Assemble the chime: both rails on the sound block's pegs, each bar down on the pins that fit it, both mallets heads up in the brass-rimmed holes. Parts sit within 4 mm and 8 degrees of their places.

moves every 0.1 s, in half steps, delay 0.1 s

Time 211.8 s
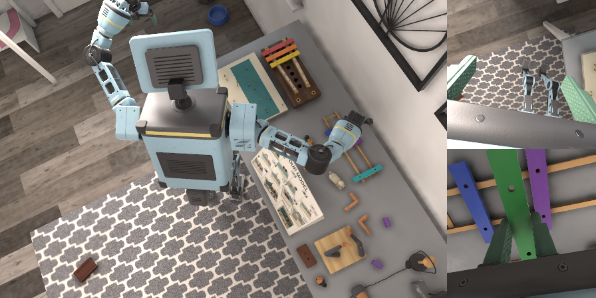C571 R594958408500600499545499410025e547873354 L354879534500600500600500490110e311857479

R445472590e519500533
R445476590e520504540
R443482590e523506546
R443490590e524510552
R443494592502502500500e523512560
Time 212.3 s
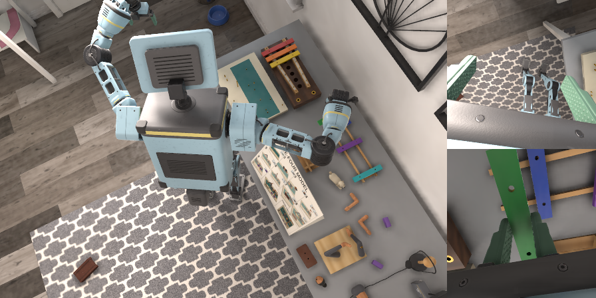C571 R578951432500600499545499410025e552873363 L354879534500600500600500490110e311857479

R443500592
R443498592
R445498592
R445502590
R445500592
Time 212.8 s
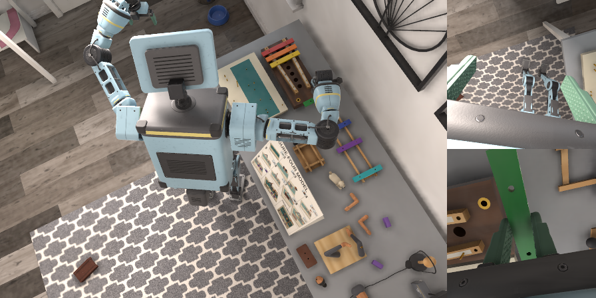C571 R562950458500600500544500410025e558877383 L354879534500600500600500490110e311857479

R443500592
R441500592
R441500592e491514596
R441502592502502500500e484510597
R443500592
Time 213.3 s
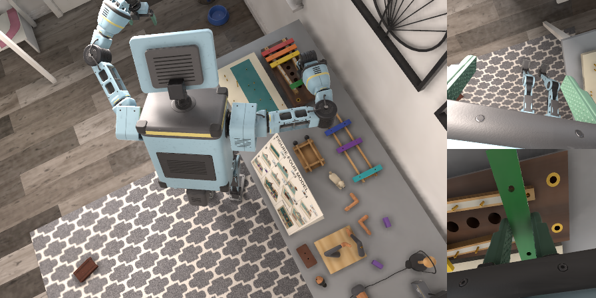C571 R547951483500600500544500410025e559883408 L354879534500600500600500490110e311857479

R443502590
R443502588
R451510577
R470522550
R487530520
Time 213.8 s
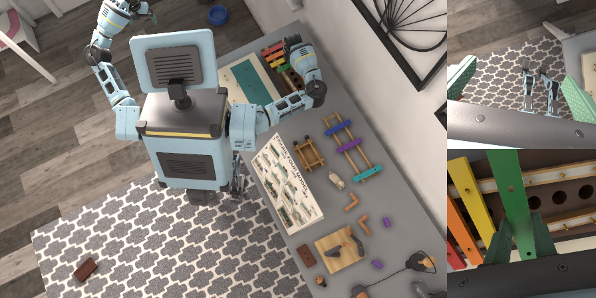C571 R531952507500600500543500410025e551886433 L354879534500600500600500490110e311857479

R497522504
hold
hold
hold
R500502500498500500500
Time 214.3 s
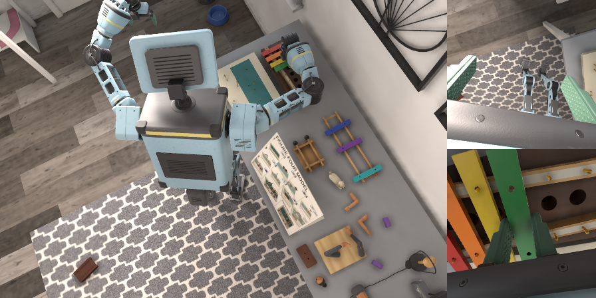C571 R530956510500600501543501410025e549888436 L354879534500600500600500490110e311857479

R502504500
R500508500
R500510500
R500514500
R500516500
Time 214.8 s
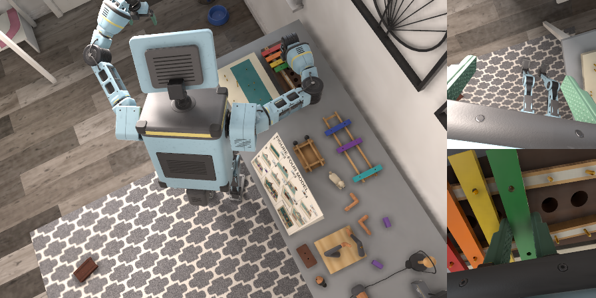C571 R530958510500600500543500410025e548889437 L354879534500600500600500490110e311857479

R500516500
R500514500
hold
R500502500
hold
